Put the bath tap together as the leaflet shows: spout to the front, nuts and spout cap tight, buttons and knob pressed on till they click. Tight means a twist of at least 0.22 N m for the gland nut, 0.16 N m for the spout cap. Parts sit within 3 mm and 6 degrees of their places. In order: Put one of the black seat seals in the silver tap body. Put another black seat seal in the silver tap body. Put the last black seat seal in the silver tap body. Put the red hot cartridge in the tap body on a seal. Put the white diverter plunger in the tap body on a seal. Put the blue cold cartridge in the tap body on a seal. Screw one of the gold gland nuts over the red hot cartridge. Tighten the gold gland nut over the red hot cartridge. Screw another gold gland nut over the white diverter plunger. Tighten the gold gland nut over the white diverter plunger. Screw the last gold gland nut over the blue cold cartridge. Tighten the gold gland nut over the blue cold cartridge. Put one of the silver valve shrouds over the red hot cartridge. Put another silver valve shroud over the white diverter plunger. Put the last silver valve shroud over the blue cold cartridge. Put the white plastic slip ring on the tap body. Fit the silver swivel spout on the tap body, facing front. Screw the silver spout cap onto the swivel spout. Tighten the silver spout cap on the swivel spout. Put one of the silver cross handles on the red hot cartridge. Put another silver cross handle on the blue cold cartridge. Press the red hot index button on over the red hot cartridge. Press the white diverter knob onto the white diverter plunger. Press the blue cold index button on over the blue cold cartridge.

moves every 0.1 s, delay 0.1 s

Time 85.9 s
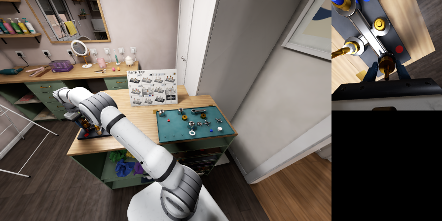C542 R367646376500600500466500406046e443568326 E469543

R500500500500477500500
R501500500500457500500
R501500499499449500500
R500500499499447500500
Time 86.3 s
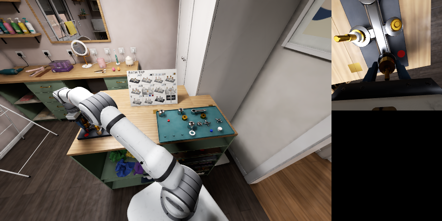C542 R367646376500600500508500400046e443568326 E469543

R500500500499447500500
R500499500500447500500
R500499500500446500500
R500499500499446500500
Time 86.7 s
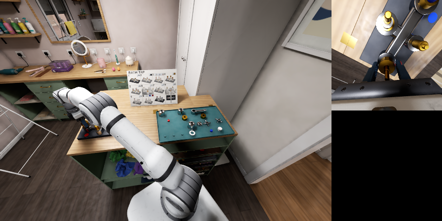C542 R367646376500600500577500437046e443568326 E469543

R500500500499447500500
R500500500499447501500
R500500499499446500500
R501500500500447500500
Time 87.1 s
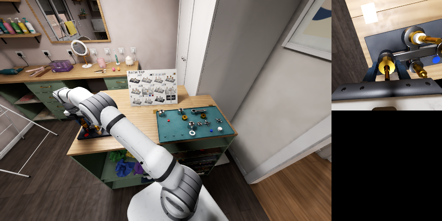C542 R367646376500600500597500522046e443568326 E469543

R500500500500447500500
R500499500499447500500
R500500500499446500500
R500500500500446501500
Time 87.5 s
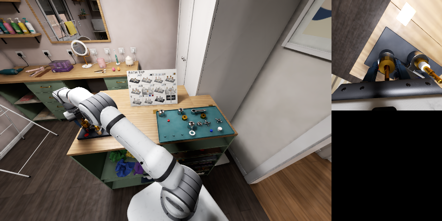C542 R367646376500600500552500586046e443568326 E469543

R501499500500447501500
R501499499499447500500
R500500500499447499500
R500500500500447500500
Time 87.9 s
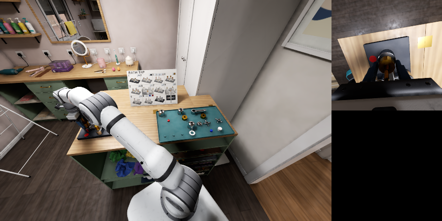C542 R367646376500600500484500599046e443568326 E469543

R500500500500446501500
R500499500500446501500
R500500500500447500500
R500500500499447500500
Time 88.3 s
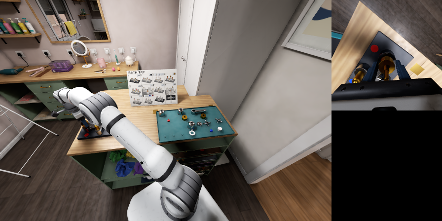C542 R367646376499600500418499557046e443568326 E469543

R500500499499447500500
R500500500500450500500
R500499500500469500500
R500499500500489500500
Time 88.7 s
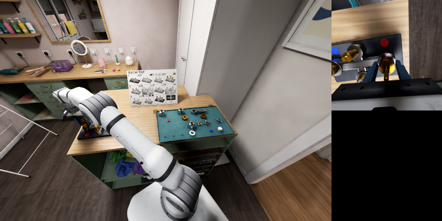C542 R367646376500600500401500484046e443568326 E469543

hold
R500500500500500500484
hold
hold
